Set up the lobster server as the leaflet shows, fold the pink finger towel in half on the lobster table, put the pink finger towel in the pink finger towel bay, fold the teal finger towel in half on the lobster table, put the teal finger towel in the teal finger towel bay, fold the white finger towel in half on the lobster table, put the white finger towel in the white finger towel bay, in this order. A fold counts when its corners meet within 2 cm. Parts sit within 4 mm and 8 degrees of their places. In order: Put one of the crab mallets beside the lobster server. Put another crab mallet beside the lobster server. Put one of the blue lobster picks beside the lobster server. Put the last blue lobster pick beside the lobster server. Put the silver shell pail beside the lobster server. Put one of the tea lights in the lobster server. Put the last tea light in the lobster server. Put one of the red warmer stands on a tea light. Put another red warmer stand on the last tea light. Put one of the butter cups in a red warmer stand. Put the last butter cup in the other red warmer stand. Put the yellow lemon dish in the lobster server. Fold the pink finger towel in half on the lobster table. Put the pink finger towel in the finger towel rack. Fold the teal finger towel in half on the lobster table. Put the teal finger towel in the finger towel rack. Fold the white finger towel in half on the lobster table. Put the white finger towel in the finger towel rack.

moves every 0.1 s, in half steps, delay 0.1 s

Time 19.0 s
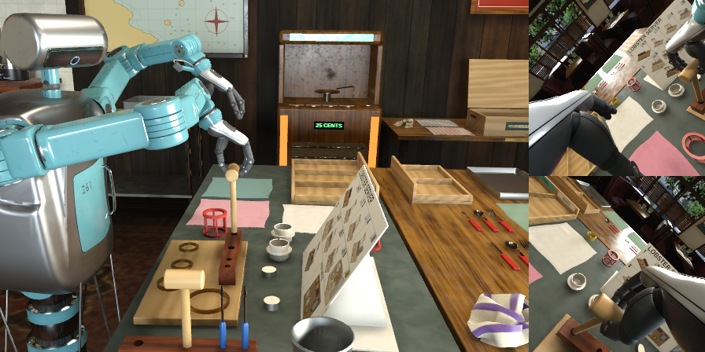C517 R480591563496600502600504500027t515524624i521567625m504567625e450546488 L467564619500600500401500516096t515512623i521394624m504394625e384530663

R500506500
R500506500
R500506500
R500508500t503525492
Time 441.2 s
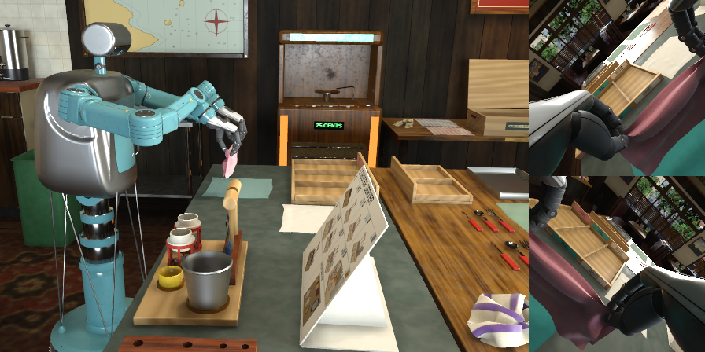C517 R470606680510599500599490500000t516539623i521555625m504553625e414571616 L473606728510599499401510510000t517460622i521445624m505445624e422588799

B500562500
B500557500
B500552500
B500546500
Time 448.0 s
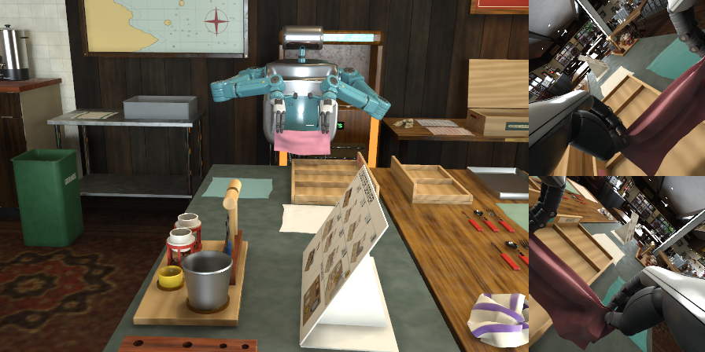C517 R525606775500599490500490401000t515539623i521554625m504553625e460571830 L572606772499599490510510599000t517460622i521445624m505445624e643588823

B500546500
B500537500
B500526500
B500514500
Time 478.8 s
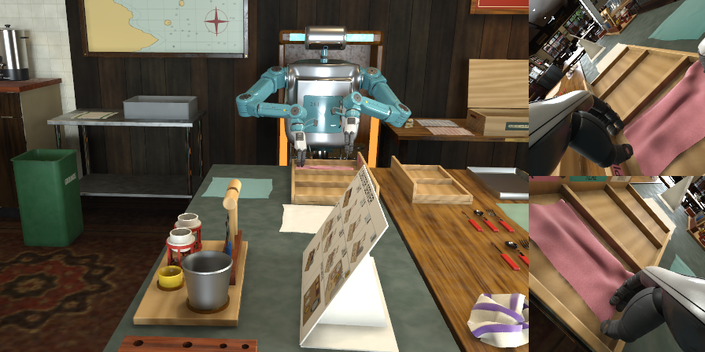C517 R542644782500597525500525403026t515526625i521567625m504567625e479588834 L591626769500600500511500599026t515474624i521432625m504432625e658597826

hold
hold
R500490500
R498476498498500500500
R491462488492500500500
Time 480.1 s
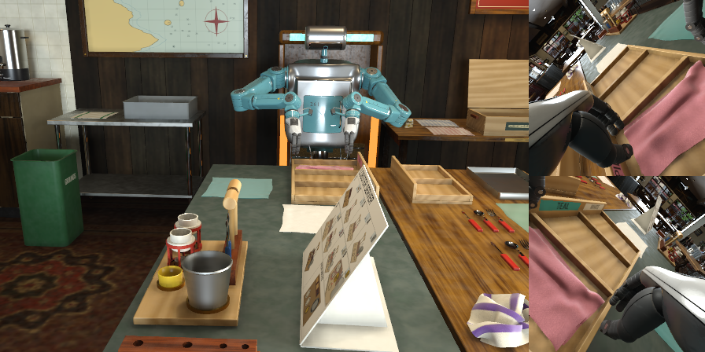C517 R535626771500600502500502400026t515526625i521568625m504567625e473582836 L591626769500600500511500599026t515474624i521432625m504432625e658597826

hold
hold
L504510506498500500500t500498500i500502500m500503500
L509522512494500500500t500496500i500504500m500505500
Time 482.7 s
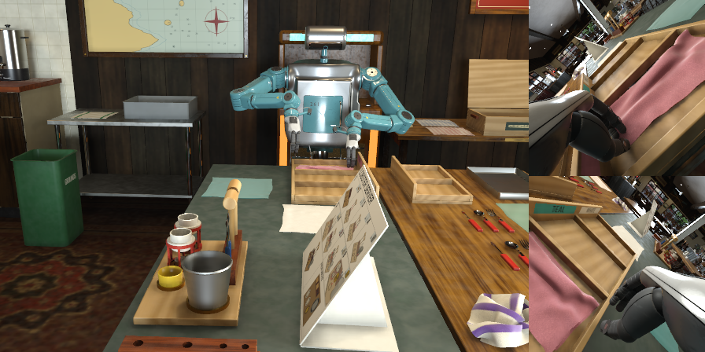C517 R534626771500600500500500400026t515526625i521568625m504567625e473582836 L596645776499599488510512599010t515465624i521441625m504441625e666607836

L502504492
L501504490t501501500
L501504490
L499504490
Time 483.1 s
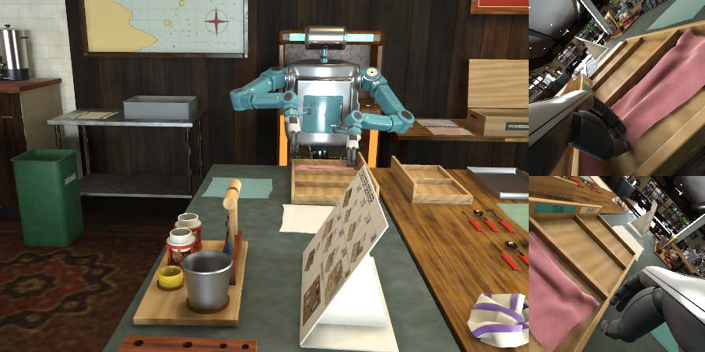C517 R534626771500600500500500400026t515526625i521568625m504567625e473582836 L596645775499599488510512599011t515466625i521441625m504441625e666607836

L500504492
L500504492504500500500
L502504492510500499500t501500500
L502504492516500497500t501499500
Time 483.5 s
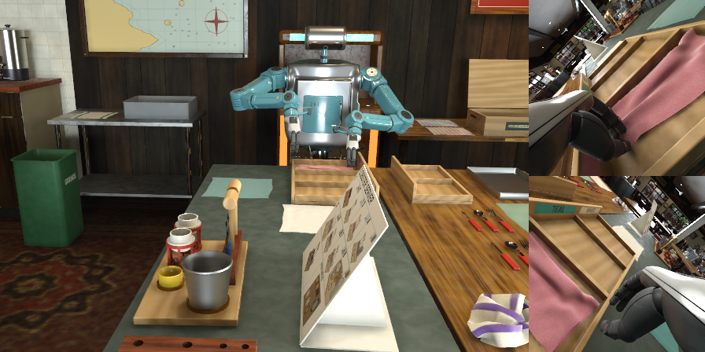C517 R534625771500600500500500400026t515526625i521568625m504567625e473582836 L596645773499600491510509599011t515467625i521441625m504441625e665606835

L500502492518500497500t500499500
L499502490518500499500
L499502486514500499500m500499500
L499502482508500498500
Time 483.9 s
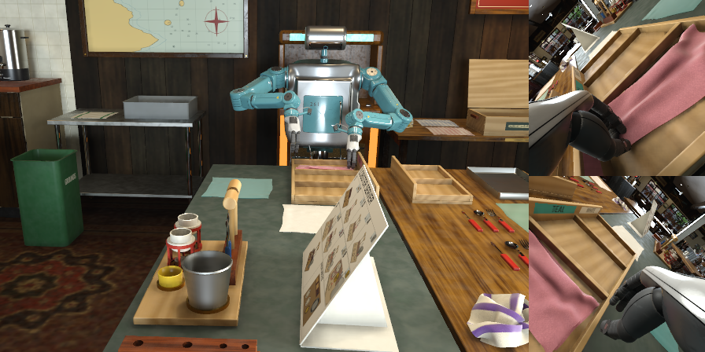C517 R534625771500600500500500400026t515526625i521568625m504567625e473582836 L596645771500600503510497599009t515466625i521442625m504442625e661604831

L499504480504500500500i500498501
L499504480502500500500i500497501m500498501
L501504478
L499504480i500496501
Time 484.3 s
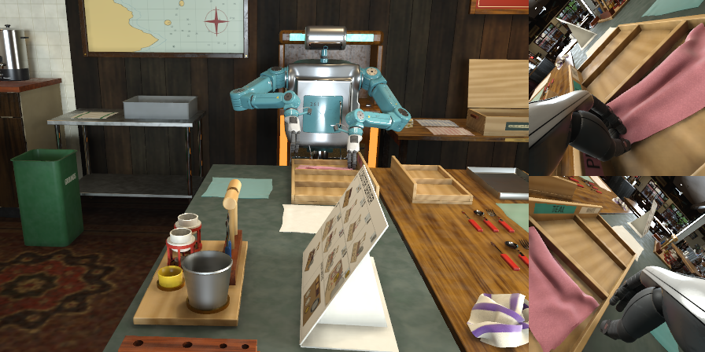C517 R534625771500600500500500400026t515526625i521568625m504567625e473582836 L595645767501600505510495599009t515466625i521443625m504441625e659603829

L499504482i500496501
L499504486i500495501m500498501
L502504492502500500500
L502504500504500500500
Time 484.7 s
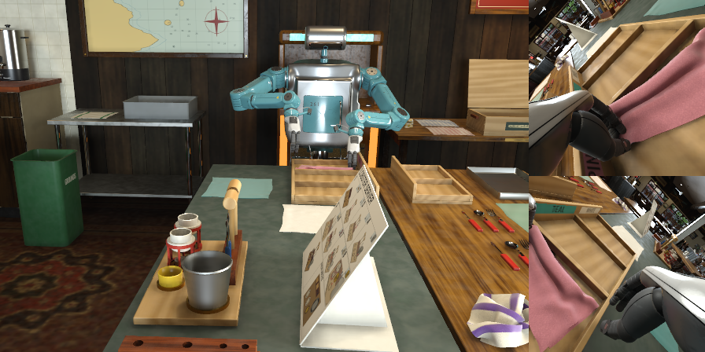C517 R534625771500600500500500400026t515526625i521568625m504567625e473582836 L595645765501600506511494599010t515466625i521442625m504441625e657602828

L502504506504500500500i500496501
L501504512506500498500m500498501
L501504518508500498500
L501504522510500499500
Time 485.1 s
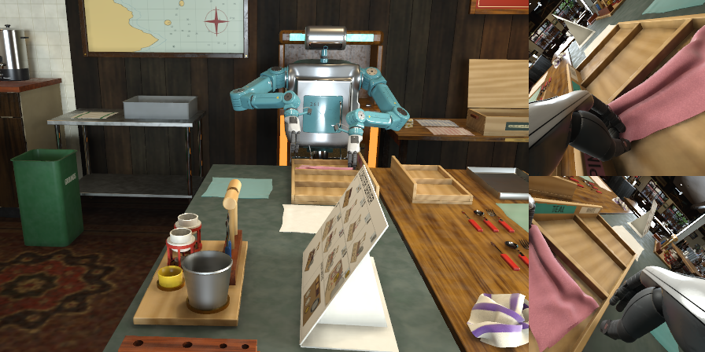C517 R534626771500600500500500400026t515526625i521568625m504567625e473582836 L595645767501600510511490599012t515466625i521438626m504439626e657602828

L503504526510500499500
L503502528510500497500i501500501
L501502528512500497500i501501500m500501499
L501502526512500499500
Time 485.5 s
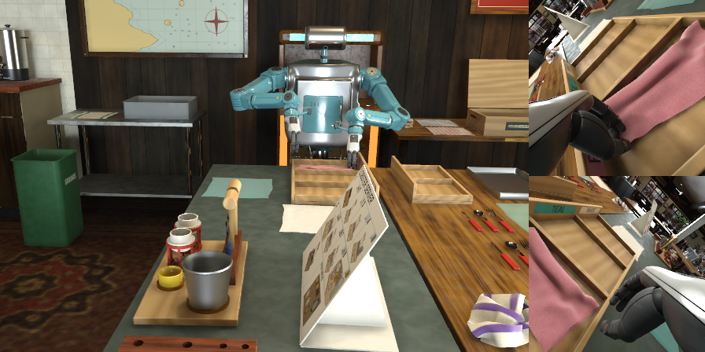C517 R534626771500600500500500400026t515526625i521568625m504567625e473582836 L596644772502599516510483598012t515466625i522438626m504439626e658602829

L501502526510500499500i500501500
L503500522508500498500i500501500
L501500518508500498500
L501500512
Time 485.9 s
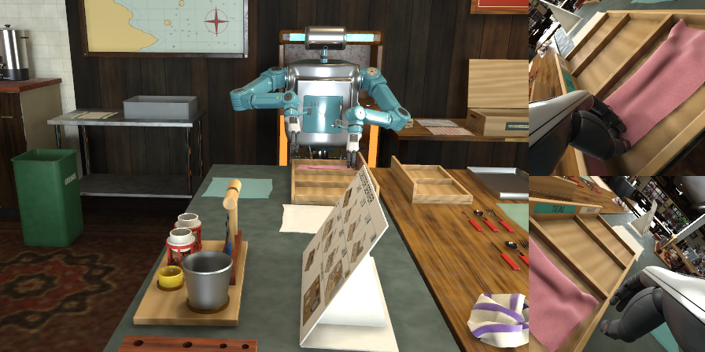C517 R534625771500600500500500400026t515526625i521568625m504567625e472582836 L596644777503597523510477597011t515466625i522440626m504440625e659602829

Li499501500
hold
Li499501499
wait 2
Li501499500
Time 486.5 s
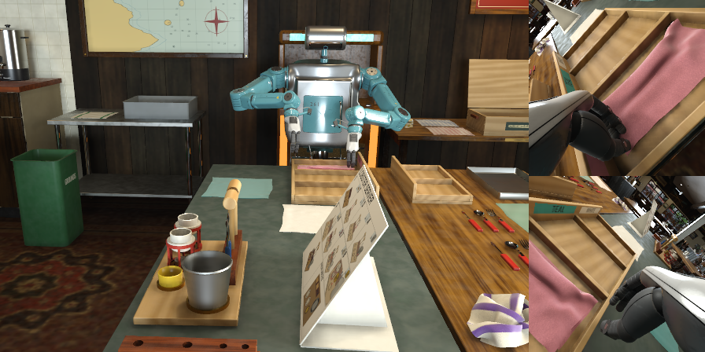C517 R534626771500600500500500400026t515526625i521568625m504567625e472582836 L596644778503597523510476597010t515466625i521441625m504440625e659602829

hold
R504500500 L500492500
R508498498 L500480498
R512496497 L498468494498500500500
R516494497 L495458488494500502500
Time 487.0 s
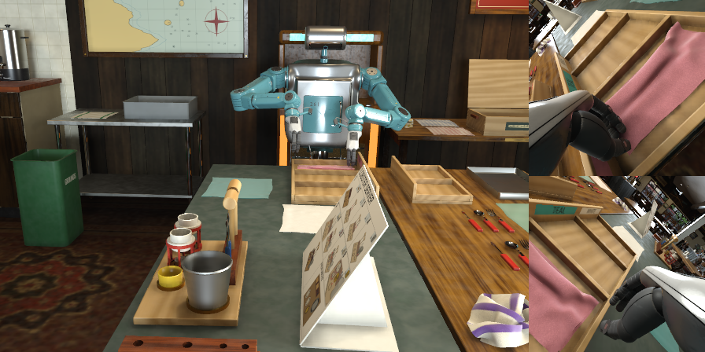C517 R536625770500600500500500400026t515526625i521568625m504567625e474582835 L596641777503597523510477597011t515466625i521441625m504440625e659601828

R522494495 L493452478488500503500
R526494495e517492485 L492450470482500503500
R524494497 L492452466480500503500
R520494497 L492458468480498501500
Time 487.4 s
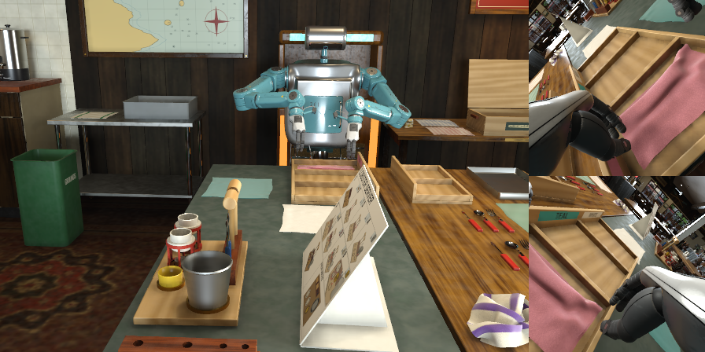C517 R540624769500600500500500400026t515526625i521568625m504567625e477581832 L594630771501599512510488599011t515466625i521441625m504440625e658598826

R516494497500502498500 L493464474484500501500
R514494497 L495472480488500501500
R510496499500500500500 L497478484490500503500
R508498500 L497484490
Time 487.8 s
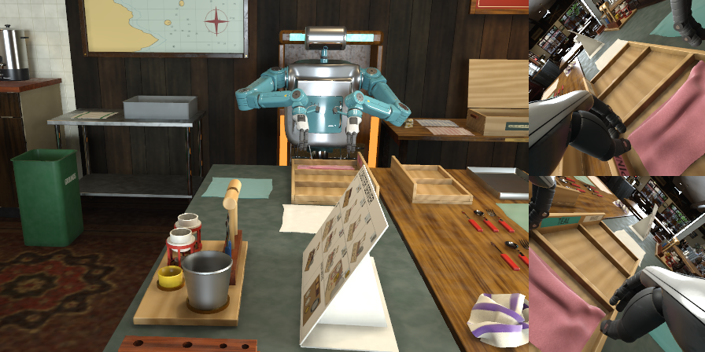C517 R543623769501600500500500400026t515526625i521568625m504567625e480580831 L593624766500600502510498599011t515466625i521441625m504440625e657596824

L498492496496500500500
hold
hold
hold
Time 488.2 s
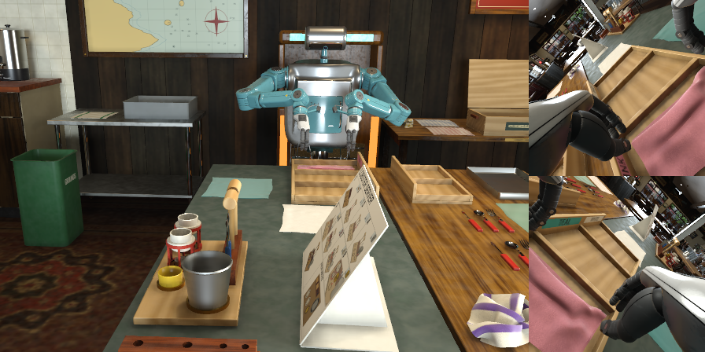C517 R544623769500600500500500400026t515526625i521568625m504567625e480580830 L593623765500600500510500600011t515466625i521441625m504440625e657595824

B501498500
B504492500
B508483500
B513475500
B517467500
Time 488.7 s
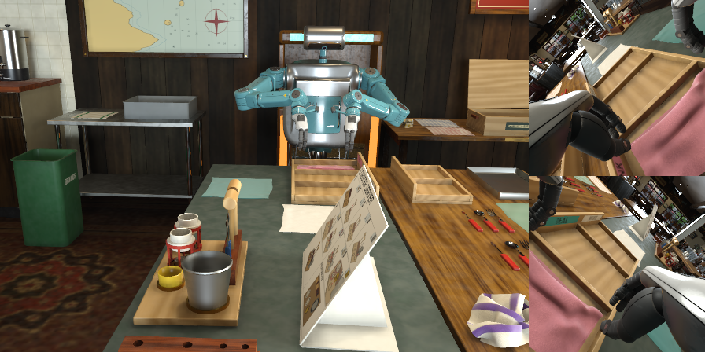C517 R539623767500600500500500400026t515526625i521568625m504567625e473580827 L588623763500600500510500599011t515466625i521441625m504440625e650595821

B520460499
B523455499
B526450500
B528446500
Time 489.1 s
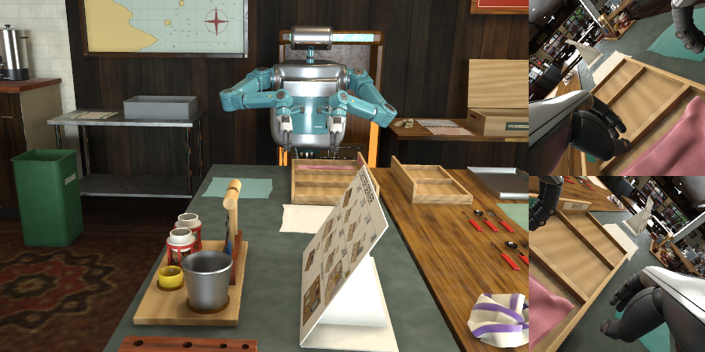C517 R519623758500600500500500400026t515526625i521568625m504567625e453580818 L568623755500600500510500599011t515466625i521441625m504440625e630595812

B530443499
B530441499
B530441500
L500500500 B530442500
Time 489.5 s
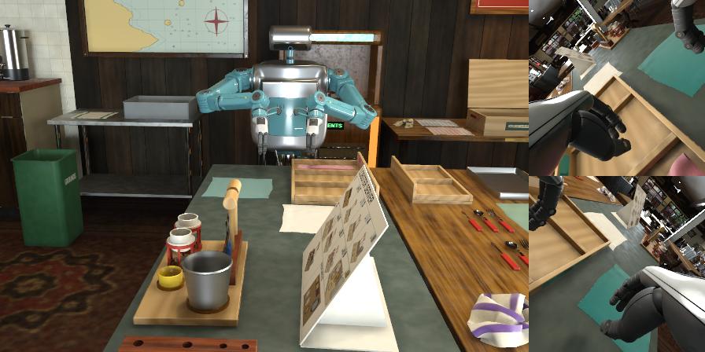C517 R492623746500600500500500400026t515526625i521568625m504567625e425580806 L541623743500600500510500599011t515466625i521441625m504440625e603595800

B529444499
B527448499
B525452500
B522457500
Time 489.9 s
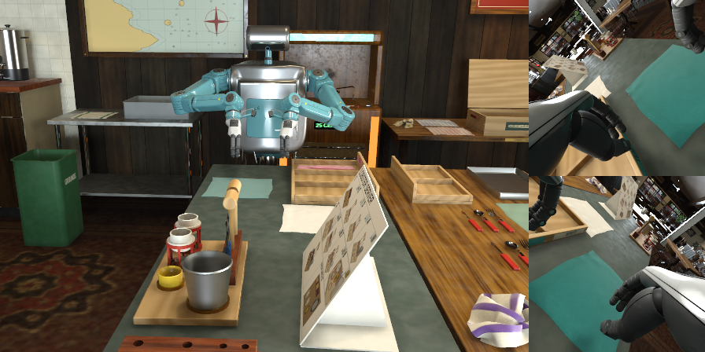C517 R467623735501600500499500400026t515526625i521568625m504567625e401580795 L516623731500600500511500599011t515466625i521441625m504440625e578595788

B518464500
B515471500
B511479500
B507487499
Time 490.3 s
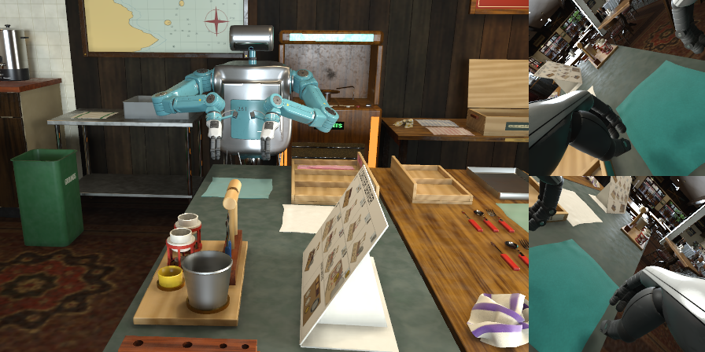C517 R451623728501600500499500400026t515526625i521568625m504567625e387580789 L500623724500600500510500599011t515466625i521441625m504440625e564595782

hold
hold
hold
hold
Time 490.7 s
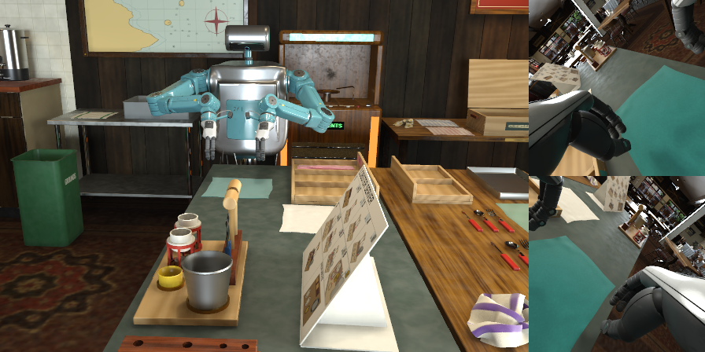C517 R449623727500600500499500400026t515526625i521568625m504567625e386580789 L498623723500600500511500599011t515466625i521441625m504440625e563595781

hold
hold
hold
R502508496t500498500i500502500m500503500 L502508498t500503500i500497500m500497500
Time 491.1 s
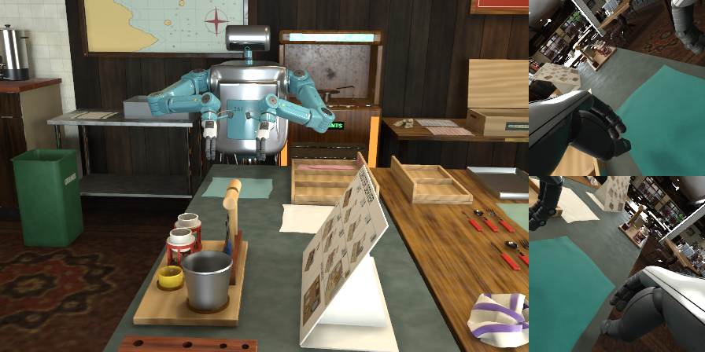C517 R449623727500600500499500400026t515526625i521568625m504567625e386580789 L498623723500600500511500599011t515466625i521441625m504440625e563595781

R504520492t500492500i500508500m500508500 L504520494t500509500i500491500m500492500
R505532490t500487500i500513500m500513500 L505532488t500514500i500486501m500487501
R507540486t500483500i500516500m500516500 L507540484t500517500i500483501m500484501
R509552481t500487500i500513500m500513500 L509550481t500518500i500483500m500482500
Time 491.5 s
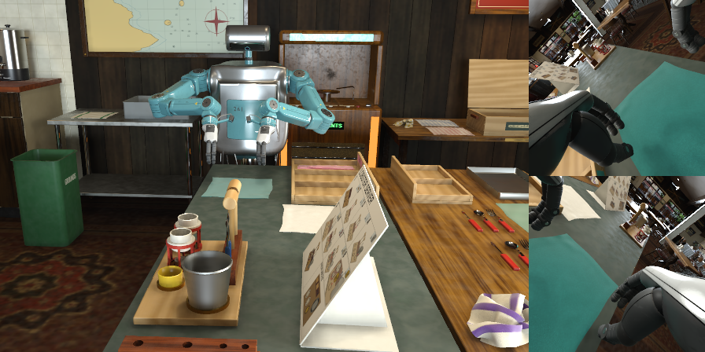C517 R450629725500600500499500400051t515514625i521580625m504580625e388583789 L499629721500600500511500599037t515479625i522427626m504427626e563598783

R511560479500498500500 L513558479t500515500i500485500m500485500
R509560483 L511558481498498500500
R505552488 L507554488m500496500
R502544494500500500500 L504544492
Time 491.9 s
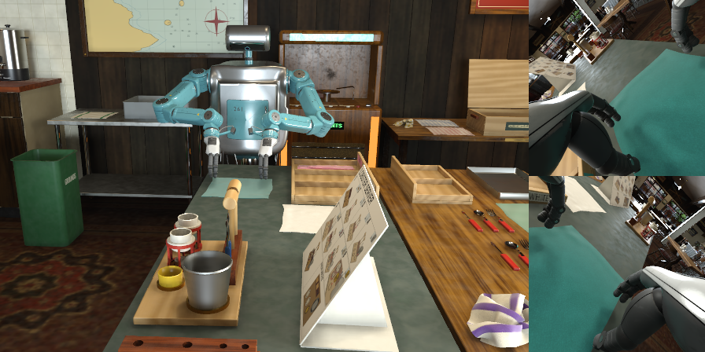C517 R452641721500600501500501400066t515506625i521588625m504588625e392589789 L501641717500600500510500600066t515493625i522412626m504413626e562602785

R502538496 L502536498
R502530500e506506500 L502526500
R500518500 L500518500
R500508498 L500510500
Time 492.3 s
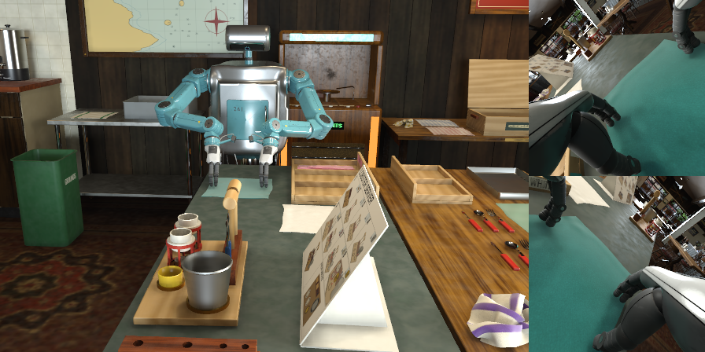C517 R452647721500600501500501400066t515506625i521588625m504588625e393591789 L501647717500600500510501600067t515494625i522412626m504412626e562604786

R500504500
hold
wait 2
R500502500 L500502500
R500508500 L500508500
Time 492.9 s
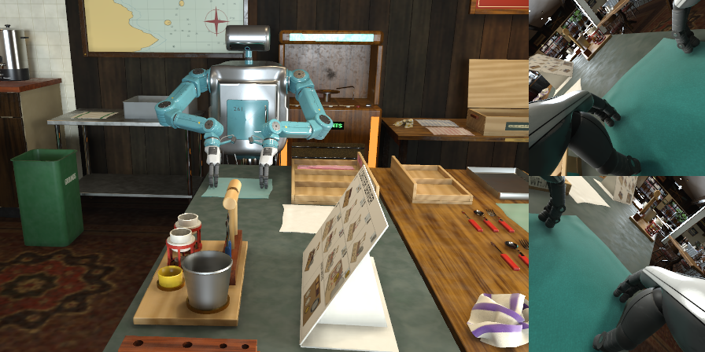C517 R452648721500600501500501400066t515506625i521588625m504588625e393591789 L501647717500600499510501600067t515494625i522412626m504412626e562604787

R500512500 L500512500
R500512500 L500512500
R500514502 L500512500
R500512502
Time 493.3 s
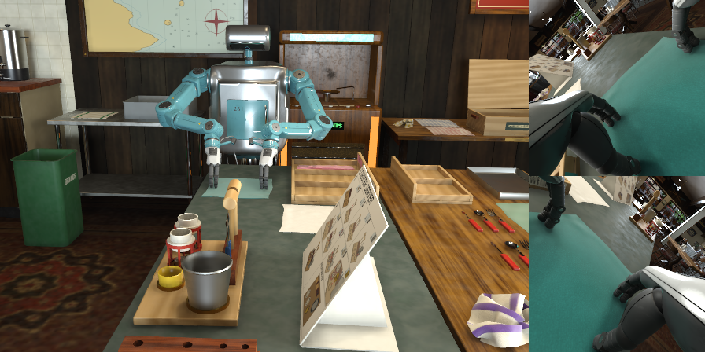C517 R452649720500600500500500400066t515506625i521588625m504587625e394592789 L501648717500600499510501600067t515494625i522412626m504413625e562605787

Lm500499500
R500510500
Rm500501501
Rt500500499 L500510500
hold
hold
Rt501500500m500502501
Lt501499499i499500499m501498500
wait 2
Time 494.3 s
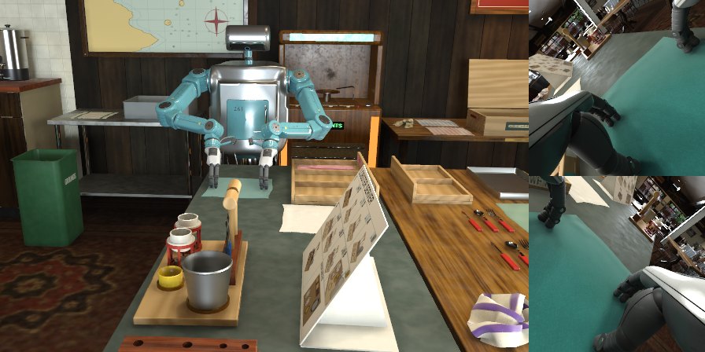C517 R452649720500600500500500400067t515505624i521588625m504587625e394592789 L501649717500600499510501600068t515495624i521412625m504413625e561605787

R498510502500500500500m501503501 L500508500t501499500m501498501
R498508502498500500500t501500501
R500510502 Lt501499501
hold
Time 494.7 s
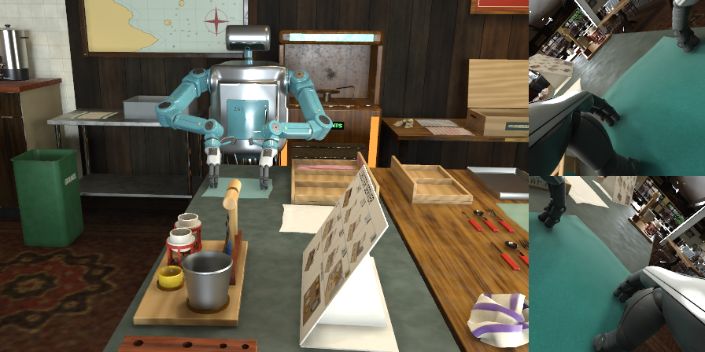C517 R452648720500600498500498400067t515506624i521588625m505589626e393592789 L501649716500600499510501600068t515495624i521412625m504413625e562605787

L500510500t501498501
R500510502m500501500
hold
Ri500499500 Lm500497501
Rt500505500i500496500m499498500
Rt500510500i500493500m500496499
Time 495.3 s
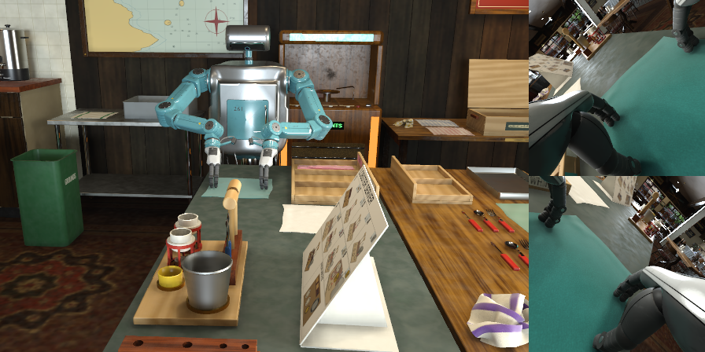C517 R452648721500600499500499400066t515507625i521587625m504589626e393592789 L501648716500600499510501600067t515495624i521412625m504413625e561605787

Rt501512499i500492500m500495499 Lt501498500
Rt501514499i500493500m500494499 L500510500t500495500i501507500m500504500
Rt502516499i500493500m500494500 Lm500505500
R498508496t502517499i500493499m500494500 Li500506501
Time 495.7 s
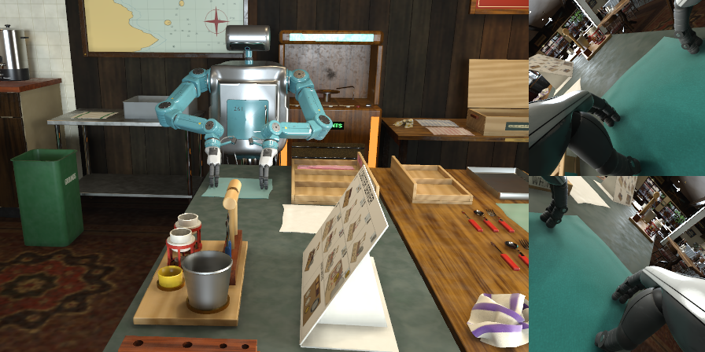C517 R453648721500600499500499400054t514511624i521578625m504583625e393592789 L501648717500600499510501600064t515493624i521417625m504413625e562605787

Rt502517498i500493499m500494500 Lt500495500i500505501m500505500
Rt501516498i500494499m500494500 Li500505500
R498508496t501514498i500494499m500494499 L500508502i500505500m500505500
R498506496500500500500t501513498i500495499m500494499 Lt500495500i500505500m500505500
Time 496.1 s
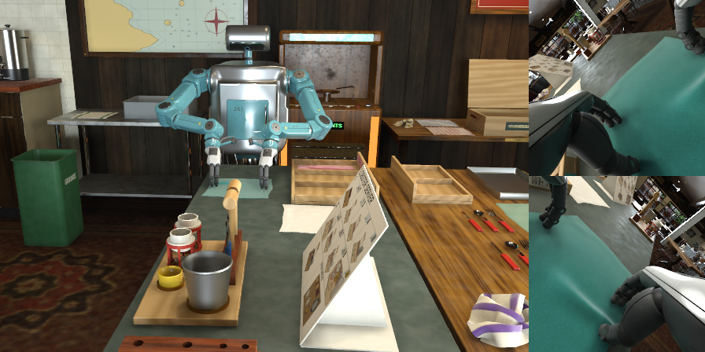C517 R452649721500600499500499400034t515523623i521569624m504576625e393592789 L501648716500600499510501600059t515492624i521423625m504414625e562605787

R498508498t501511498i500495499m500494499 Lt500495500i500505500
Rt501509499i500496500m500495500 L502510500t501495500i500506500m500505500
Rt500505499i500496500m500495500 Lt501495500i500506500m500505500
Rt500505499i500496500m500495500 Lt500495500i500506500m500505500
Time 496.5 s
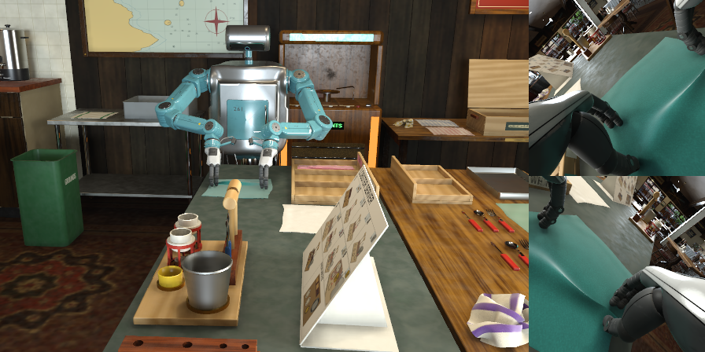C517 R452649720500600499500499400018t516534622i521564624m504571624e393592789 L501648716500600499510502600054t515490624i521426626m504417626e562605787

R500508502t500504499i500496499m500494499 Lt500495500i500507499m500505500
R500510502t500504500m500494500 Lt500495500i500503499m500505500
Rt500503500i500497500 Lt500495500m500506500
Rm500494500 Lt500495500m500502500
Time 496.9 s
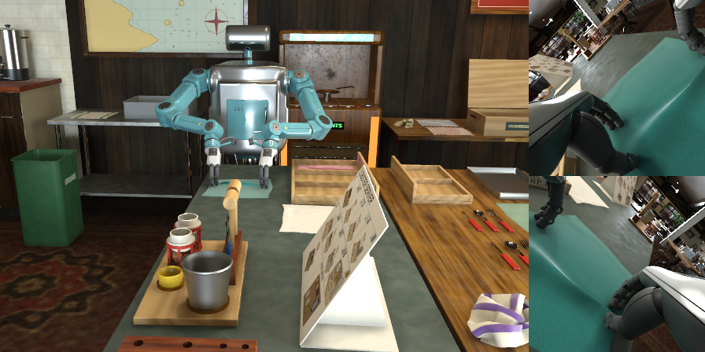C517 R452649720500600498500498400011t516538621i521560623m504569624e393592789 L501648716499600499510502600048t515488624i521430625m504420626e562605787

Rt500503499i500497500m500493499 Lt500495500m500501499
Rt500504499i500497499m500493499 Lt500494500
Rm500493499 L500508502
Ri500498500 Lt500494500m501500500
